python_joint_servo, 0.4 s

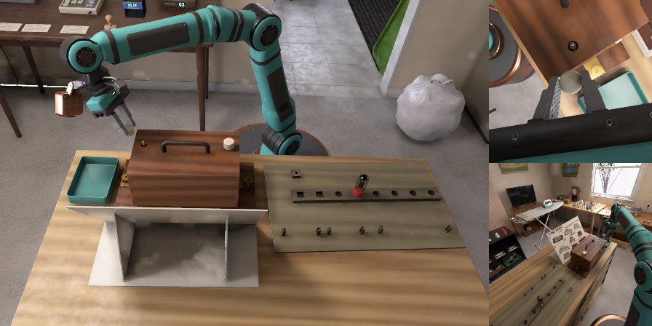R joints 61 13 74 20 106 57, 452 -556 191, 17 37 -91, 91 -42 0, 28. Camera 1329 -367 954, -68 11 -72, 11 99 5
arm.servo_j([1.067, 0.231, 1.293, 0.352, 1.855, 0.999])
arm.gripper.move(0.028)

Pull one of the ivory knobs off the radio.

arm.servo_j([1.092, 0.240, 1.481, 0.329, 1.676, 0.907])
arm.gripper.move(0.018)
